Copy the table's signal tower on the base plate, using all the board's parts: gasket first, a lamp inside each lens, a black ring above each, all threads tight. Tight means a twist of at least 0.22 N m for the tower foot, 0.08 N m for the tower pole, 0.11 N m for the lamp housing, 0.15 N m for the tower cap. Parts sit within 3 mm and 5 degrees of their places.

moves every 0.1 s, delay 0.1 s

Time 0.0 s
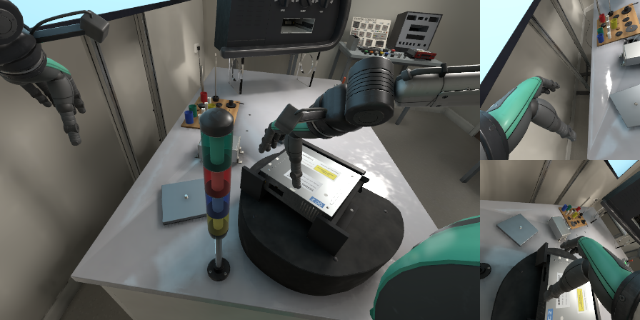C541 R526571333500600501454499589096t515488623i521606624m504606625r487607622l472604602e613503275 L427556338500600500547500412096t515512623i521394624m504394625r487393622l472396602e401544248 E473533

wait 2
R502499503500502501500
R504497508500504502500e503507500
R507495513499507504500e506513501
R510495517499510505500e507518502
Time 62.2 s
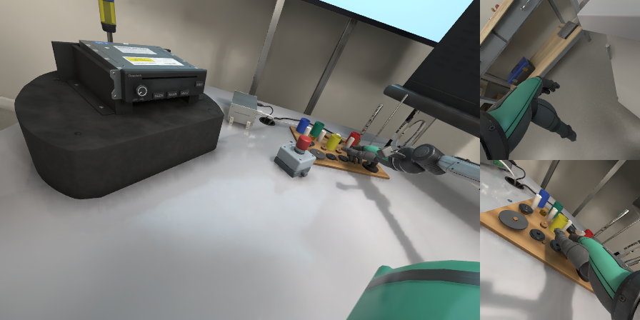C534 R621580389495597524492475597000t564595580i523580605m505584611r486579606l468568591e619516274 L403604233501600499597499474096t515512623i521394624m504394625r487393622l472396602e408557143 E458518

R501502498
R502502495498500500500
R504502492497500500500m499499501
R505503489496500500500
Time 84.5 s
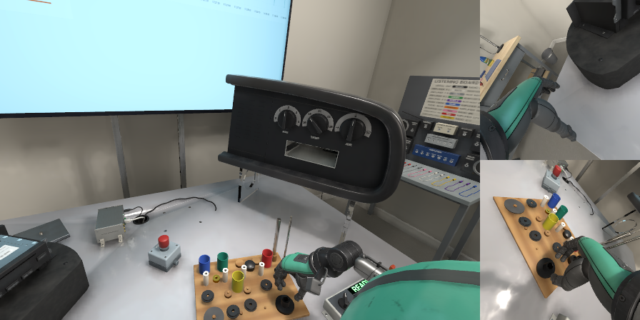C522 R542638355501600500429500570034t515522624i524571625m506571625r490540566l478539560e606581269 L381622254501600499598499478096t515512623i521394624m504394625r487393622l472396602e413593166 E458518

R498518497
R499513498
R500507500
hold
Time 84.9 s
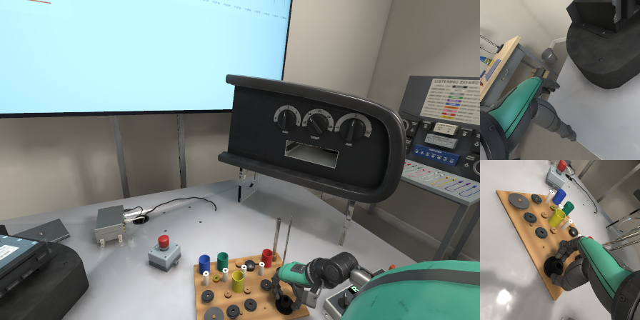C522 R541644354501600500429500570034t515522624i524571625m506571625r490540566l478539560e605582268 L381622254501600499598499478096t515512623i521394624m504394625r487393622l472396602e413593166 E458518

hold
Rt500503500i500498500m500497500
Rt500509500i500492500m500491500
Rt500511500i500489500m500488500
Rt500502500i499500500m500499500
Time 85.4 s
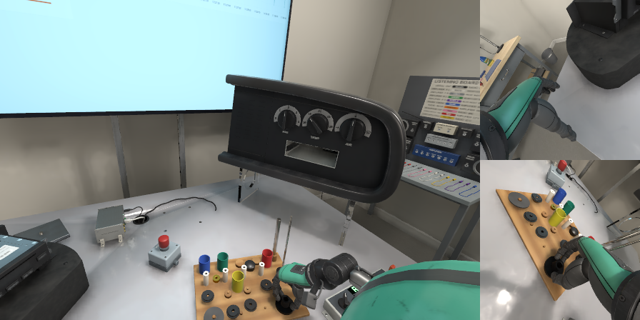C522 R541644354501600500429500570019t515530624i524564625m507564626r490540566l478539560e605582268 L381622254501600499598499478096t515512623i521394624m504394625r487393622l472396602e413593166 E458518

Rt501505498i499499499m500498498r500500499l501500499
Rt501511496i499497498m499496497r500500497l501500497
Rt501514496i499493498m499492497
Rr500500497l501500497
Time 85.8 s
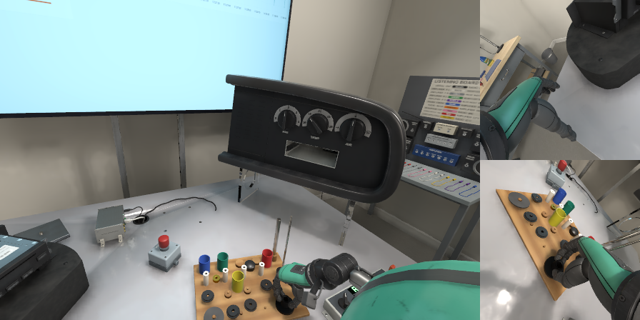C522 R541644354501600500429500570016t515532623i523565624m506563625r490540563l479539557e605582268 L381622254501600499598499478096t515512623i521394624m504394625r487393622l472396602e413593166 E458518

Rt500509498i499495499m500495498r500500497l501501497
Rt500507499i500496500m500496499
Rr500500497l500500498
R500498500l500500498
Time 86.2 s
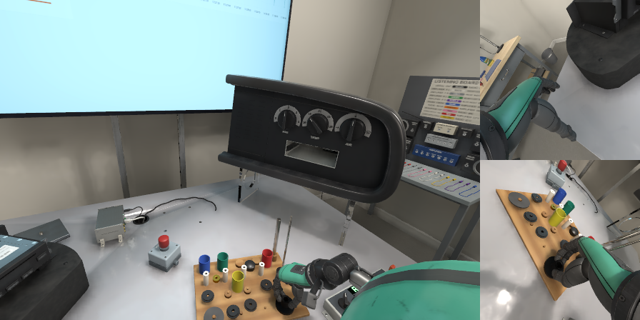C522 R541644354501600500429500570017t515532624i524564625m506563625r490540560l479540555e605582268 L381622254501600499598499478096t515512623i521394624m504394625r487393622l472396602e413593166 E458518

R499491500t500509498i499495499m500495499r500501497l500500498
R497484499
R486484495l500501498
R473487489
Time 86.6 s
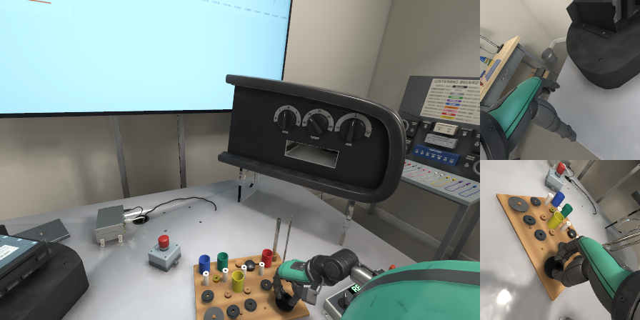C522 R539639353501600500429500570016t515532624i523564625m506563626r490541557l479540552e605581268 L381622254501600499598499478096t515512623i521394624m504394625r487393622l472396602e413593166 E458518

R456491483500499500500m500495498r500501499l500501499
R444493480
R437495478t500510497m500494498r500501499l500501500
R436496477t500512496i499494498r499501499
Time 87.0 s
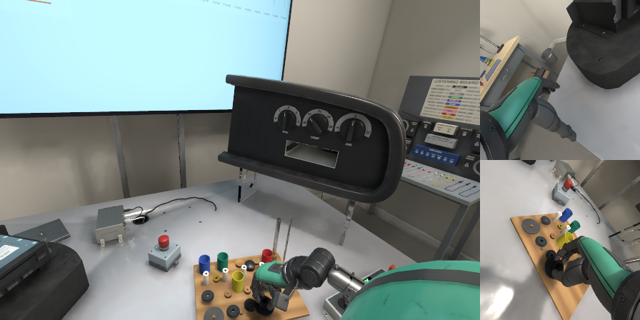C522 R519637345501600500428501570016t515532624i523564625m506563626r490542556l478541551e600587274 L381622254501600499598499478096t515512623i521394624m504394625r487393622l472396602e413593166 E458518

R436498477t500513496m500493497
R436499477500499501500t501513496i499493498
R436500477r500501500
R436500477
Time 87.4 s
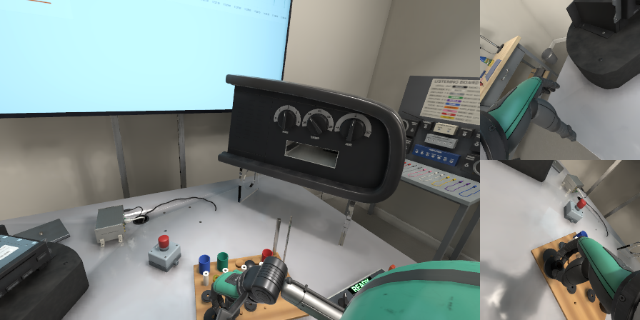C522 R493636336501600500428500569016t515532624i523563625m506562625r490543556l478542551e587597283 L381622254501600499598499478096t515512623i521394624m504394625r487393622l472396602e413593166 E458518

R437501476
R437502476
R437503476
R437503476
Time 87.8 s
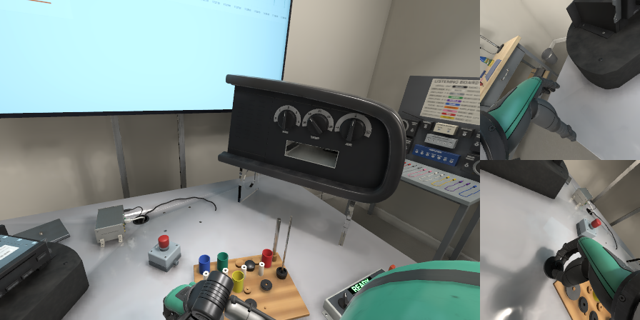C522 R467637326501600500428500569016t515532624i523563625m506562625r490543556l478542551e565608286 L381622254501600499598499478096t515512623i521394624m504394625r487393622l472396602e413593166 E458518

R437504476
R437504476500501500500
R438505476e444503497
R442506476e453494510
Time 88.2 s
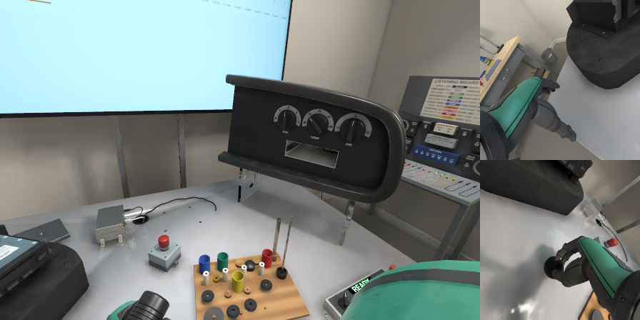C522 R442639317501600500429501570016t515532624i523563625m506562625r490543556l478542551e540612285 L381622254501600499598499478096t515512623i521394624m504394625r487393622l472396602e413593166 E458518

R454506481e466490517
R469505488e477490515
R484504495e489495508
Re497498503
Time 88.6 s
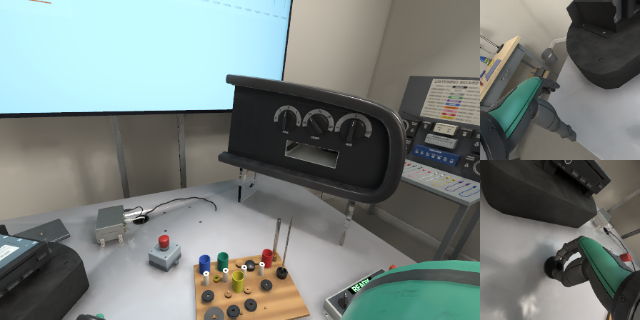C522 R427641311501600500429500570016t515532624i523563625m506562625r490543556l478542551e529608290 L381622254501600499598499478096t515512623i521394624m504394625r487393622l472396602e413593166 E458518

Rt500511497i499494499m500494498
R501500500500500501500t499509497i499495498m500495498
hold
hold
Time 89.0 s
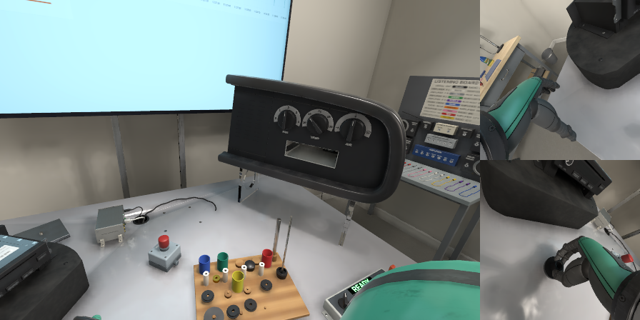C522 R427642311500600500429500570016t514531624i523563625m506562625r490543556l478542551e529608290 L381622254501600499598499478096t515512623i521394624m504394625r487393622l472396602e413593166 E458518

Rt501510497i500496499
hold
hold
R500506500500500501500e504498506
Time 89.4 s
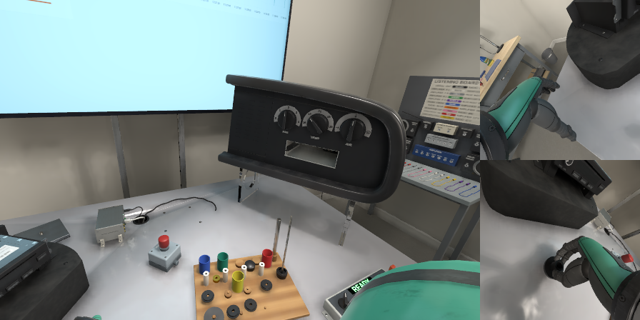C522 R427642311500600500429500570016t514532624i524563625m506562625r490543556l478542551e529608290 L381622254501600499598499478096t515512623i521394624m504394625r487393622l472396602e413593166 E458518

R501512501500500502500e507496511
R501513502e506497508
R500509501e503499503
R500505500
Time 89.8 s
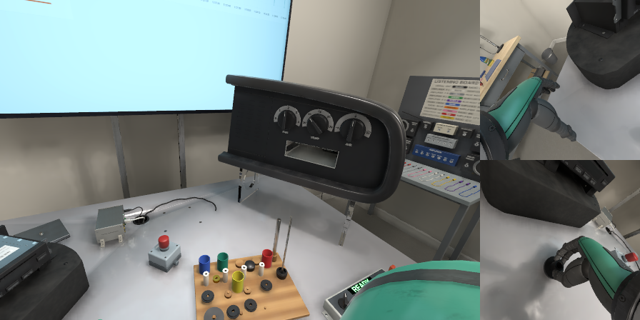C522 R427646311498600500429499570016t514532624i524563625m506562625r490543556l478542551e531607293 L381622254501600499598499478096t515512623i521394624m504394625r487393622l472396602e413593166 E458518

hold
hold
R500500500
R500501500
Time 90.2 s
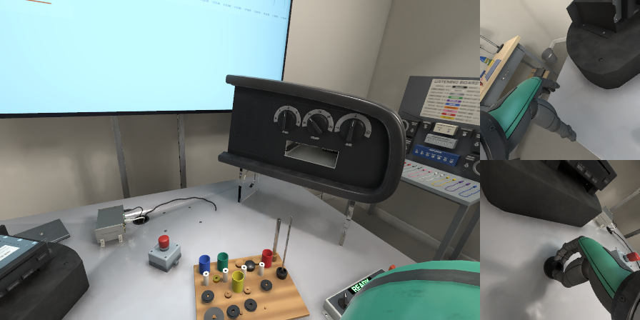C522 R427647311498600500429499570016t514532624i524563625m506562625r490543556l478542551e531607293 L381622254501600499598499478096t515512623i521394624m504394625r487393622l472396602e413593166 E458518

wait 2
Rt500505499i499498499m500498499
R500500500t500499500i500499500m500499500
R500499500i500501500m500501500
Rt500499500i500502500m500502500
Rt500498500i500503500m500502500
Rt500497500i500503500m500503500
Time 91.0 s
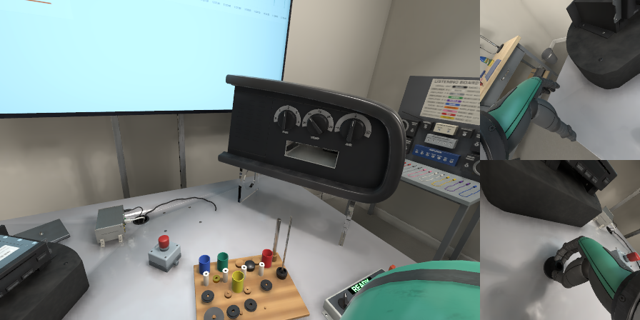C522 R427647311499600500429499570020t514530624i524565625m506564625r490543556l478542551e531607293 L381622254501600499598499478096t515512623i521394624m504394625r487393622l472396602e413593166 E458518

Rt500492500i500508500m500509500r500498503l501498502
R501498500t501491500m500509500r500499503l501498503
R503491502i500505500r500498506l501498506
R505484505r500500504
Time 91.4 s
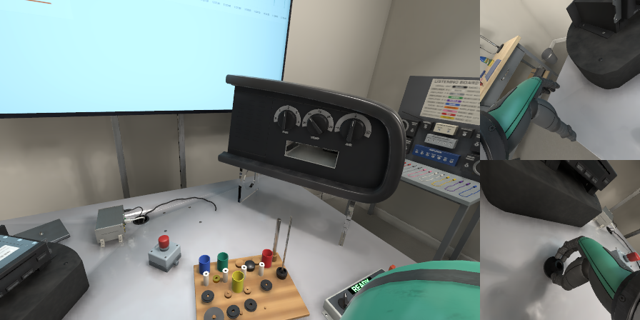C522 R427646311498600500429499570037t515521624i524573625m506573625r490542559l479540554e531607293 L381622254501600499598499478096t515512623i521394624m504394625r487393622l472396602e413593166 E458518

R505482506r500500504
R504485504i500501500r500500502l500500502
R503491502r500500502l500500502
hold
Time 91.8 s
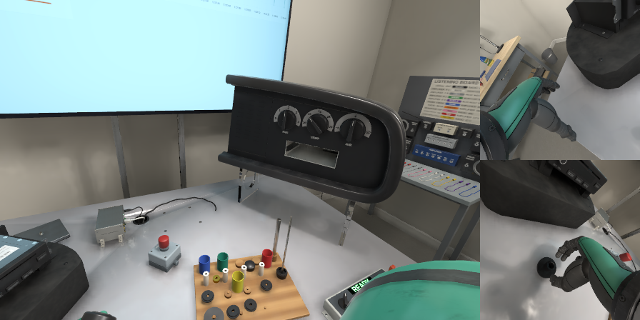C522 R429640313498600500429498570040t515519624i524574625m506574625r490541564l479539558e532607295 L381622254501600499598499478096t515512623i521394624m504394625r487393622l472396602e413593166 E458518

Rr500499501
Rr500499501
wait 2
Rt500499501i500502501m500499499
Rt500493501i498509502m499490495
Rt500482501i496520501m499478480
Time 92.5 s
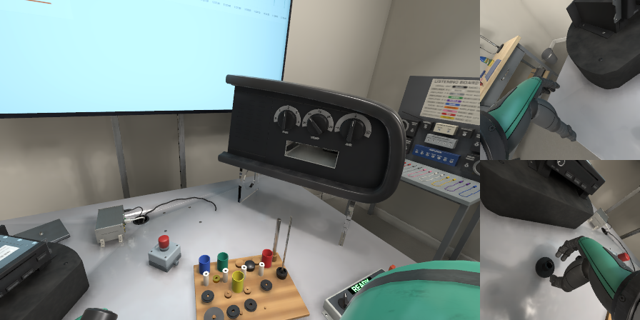C522 R429640313498600500429499570041t515518625i524576626m506573625r490540566l479539559e532607295 L381622254501600499598499478096t515512623i521394624m504394625r487393622l472396602e413593166 E458518

Rt500474499i495525498m500472461
Rt500477498i494520497m501482458
Rt500486497i495511497m501494474
Rm501499490
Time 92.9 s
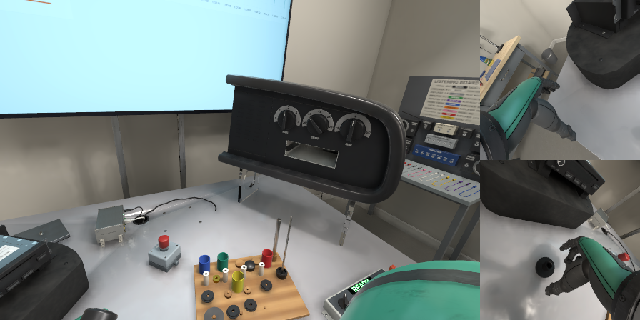C522 R429640313498600500429499570068t515491624i517604624m506544580r490540566l479539559e532607295 L381622254501600499598499478096t515512623i521394624m504394625r487393622l472396602e413593166 E458518

Rm500500497
Rt500499500m500500498
hold
hold
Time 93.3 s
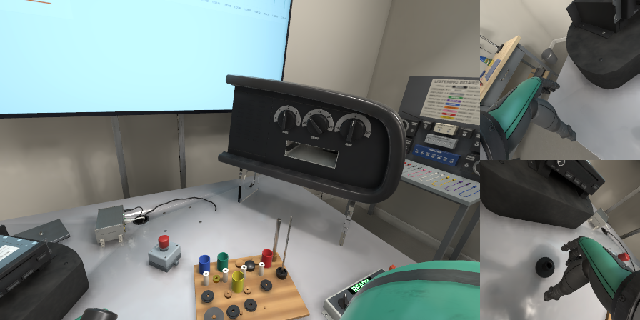C522 R429640313498600500429499570071t515487623i515602625m506544575r490540566l479539559e532607295 L381622254501600499598499478096t515512623i521394624m504394625r487393622l472396602e413593166 E458518

hold
R500489500t500506501i500495500
R501480501t500511501i500489500
R507480504t500512501
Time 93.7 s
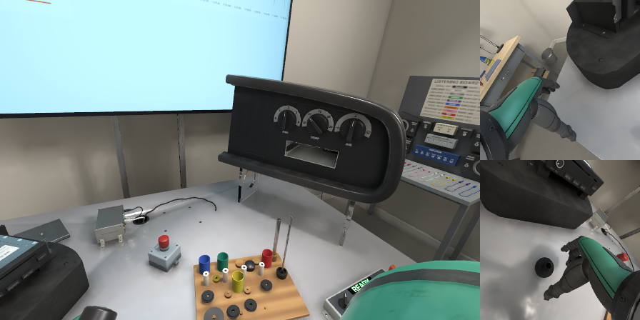C522 R429636313498600500429499570061t515494624i515595627m506544574r490540566l479539559e532606295 L381622254501600499598499478096t515512623i521394624m504394625r487393622l472396602e413593166 E458518

R516488509500499500500t500511499i500494497
R531496516500497500500t500510494i500494492
R545503522499495500500i500495492
R554507527499494499500t500503494i500497493
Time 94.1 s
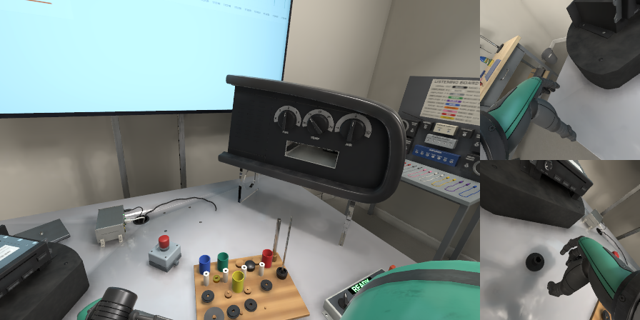C522 R441633319498600500426499567041t515508620i516584619m506544574r490540566l479539559e543605299 L381622254501600499598499478096t515512623i521394624m504394625r487393622l472396602e413593166 E458518

R557508529500493499500t500502496i500500499e561484514
R557507529500492499500t500505498i500496500m500500499
R557506529500492499500t499501498i500500499m500499500
R557504529500492499500m500499500
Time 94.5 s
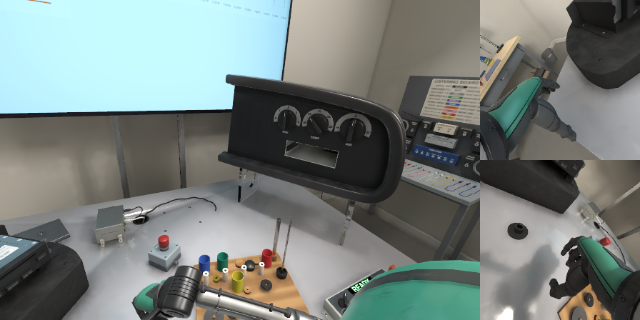C522 R461636329499600500420499560037t515511616i516582617m506544574r490540566l479539559e562600303 L381622254501600499598499478096t515512623i521394624m504394625r487393622l472396602e413593166 E458518

R558504529500492499500m500500501
R557503529500493500500m500501500
R553502528500495500500
R541503522500497499500
